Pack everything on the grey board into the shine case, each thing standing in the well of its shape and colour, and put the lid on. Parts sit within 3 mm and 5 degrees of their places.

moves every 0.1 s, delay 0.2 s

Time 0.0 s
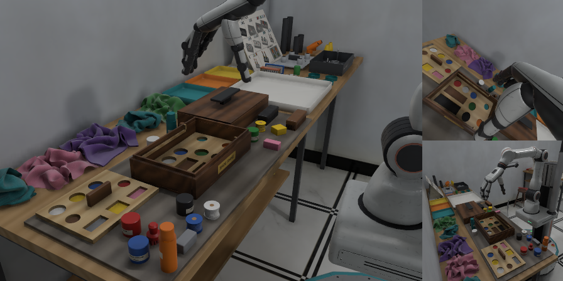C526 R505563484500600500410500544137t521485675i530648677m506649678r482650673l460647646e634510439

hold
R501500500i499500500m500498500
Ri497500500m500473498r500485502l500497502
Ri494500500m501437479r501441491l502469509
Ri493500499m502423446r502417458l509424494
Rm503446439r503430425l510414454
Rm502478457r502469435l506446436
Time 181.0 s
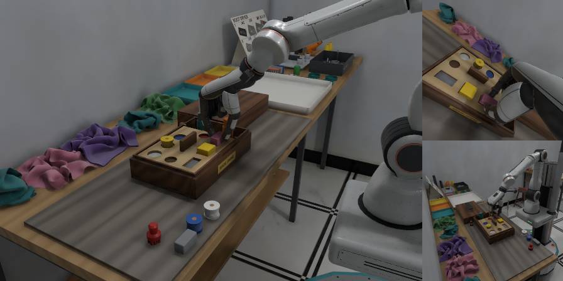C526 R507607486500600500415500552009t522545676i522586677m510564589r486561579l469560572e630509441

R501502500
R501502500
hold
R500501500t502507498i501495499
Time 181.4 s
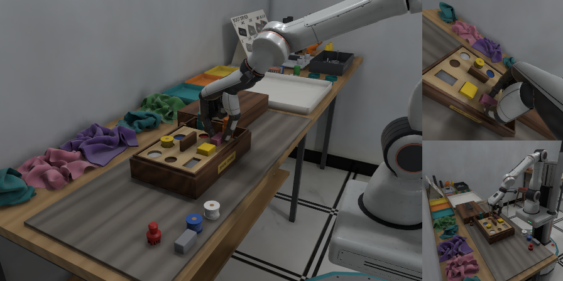C526 R507608486500600500415500552009t522545676i522586677m510564589r486561579l469560572e630509441

hold
hold
R501500500
hold
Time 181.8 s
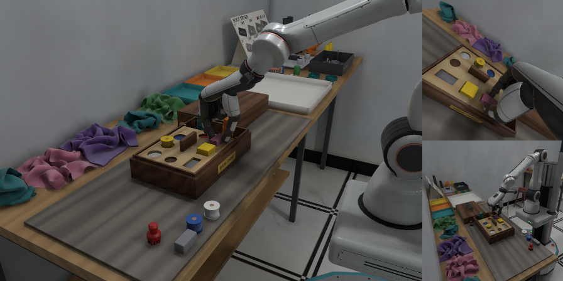C526 R507608486500600500415500552008t523546676i522587678m510564589r486561579l469560572e630509441

hold
Rt500502499i500497499
R500499500t500499500i500499500
Ri500501500
Rt500499500i500502500
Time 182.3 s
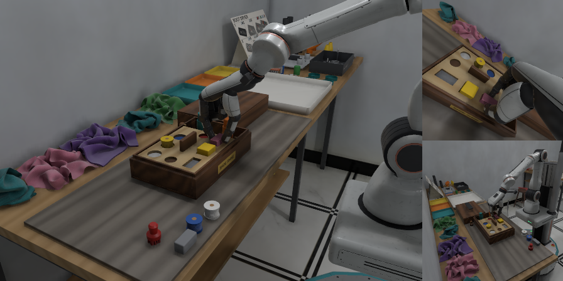C526 R507608486500600500415500552010t522545676i522588678m510564589r486561579l469560572e630509441

R501499501t500498500i500503500
Ri500502500
hold
R500496500m500498504r500498503l501498503
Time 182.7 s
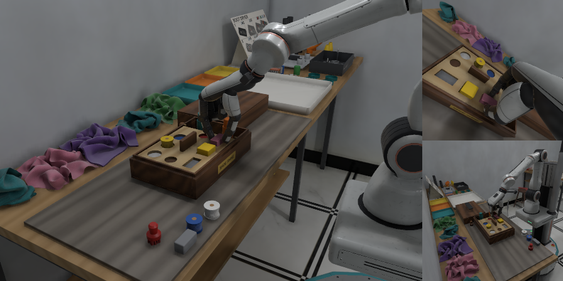C526 R507608486500600500415500552013t522543676i522591678m510564589r486561579l469560572e630509441

R500491500t499497501i499503500m500499505r500498505l500498504
R501484500t499496501i499504500m499498510r500495507l501497508
R500479498m499500507r500498508l500499505
R498476491t500498500m499501506l500500504
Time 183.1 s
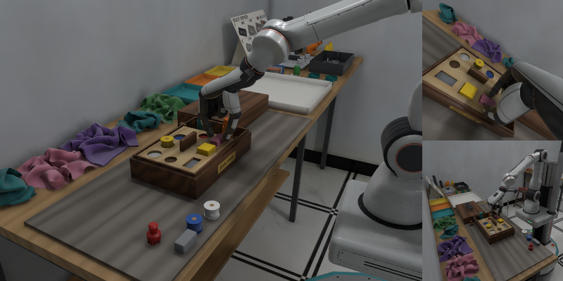C526 R507605486500600500415500552016t522541677i522594678m509562595r486558584l469557577e631509440

R496477482m500501505r500501505l500500502
R494485470t500499500m500500503r500500503l500500502
R492495459m500500503r500500503l500500502
R491501455m500500502l501500502
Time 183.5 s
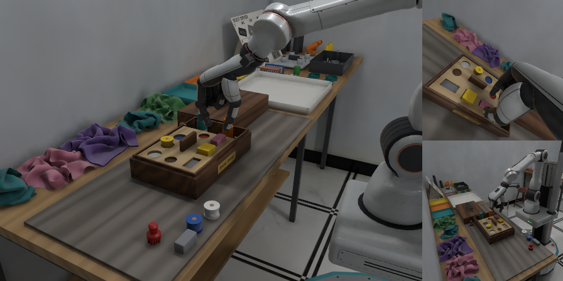C526 R506596478500600501415500552019t522539677i522595678m509562602r486557592l469557582e635510441

R491502455499499500500m500500502
R491502454m500499502l501499501
R490501454l500499501
R491500454499499499500m500500501l500499501
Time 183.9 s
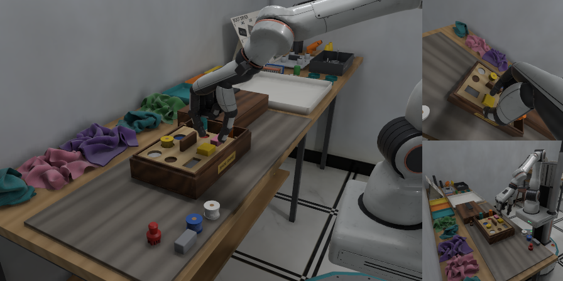C526 R501596456500600501415499552019t521539677i522595678m509562605r486557593l470556584e633509445

R492500454
R492500454499499500500
R491501455
R491501455
